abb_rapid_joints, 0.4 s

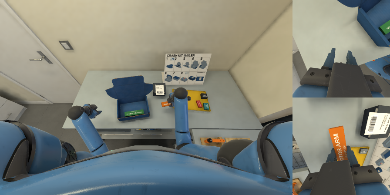R joints -3 2 120 0 -108 -97, 475 -196 122, 25 1 -97, 95 17 25, 35. L joints 34 -9 130 15 -97 -69, 407 370 130, 46 0 -89, -57 -77 -30, 38. Torso joints 746. Base. Head 0 58. Camera 99 0 808, 53 0 -85, 0 -100 0
T_ROB_R: MoveAbsJ [-2.8,2.2,120.1,0.1,-107.6,-97.3], vmax, fine, tool0;
T_ROB_R: g_MoveTo 34.7;
T_ROB_L: MoveAbsJ [34.4,-9.0,129.9,15.1,-97.2,-69.2], vmax, fine, tool0;
T_ROB_L: g_MoveTo 38.4;
Set_torso [746.3];
Set_base [0.0,0.0,0.0];
Set_head [0.0,58.0];

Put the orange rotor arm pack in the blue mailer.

T_ROB_R: MoveAbsJ [-15.7,1.3,122.9,0.2,-108.8,-84.2], vmax, fine, tool0;
T_ROB_R: g_MoveTo 31.0;
Set_base [0.1,-0.2,0.0];
